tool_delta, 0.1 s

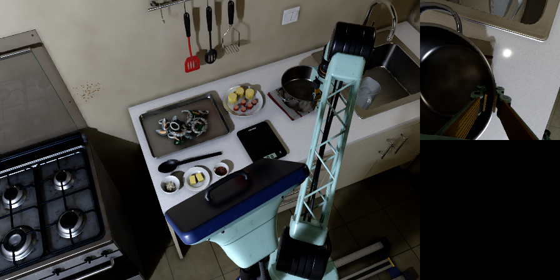R 491 1441 1135, 1 100 -1, 48 -2 -88, 10. Base. Camera 1537, -3 84 55, 100 3 0

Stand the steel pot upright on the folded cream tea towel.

R499502474502500500530 B500500500
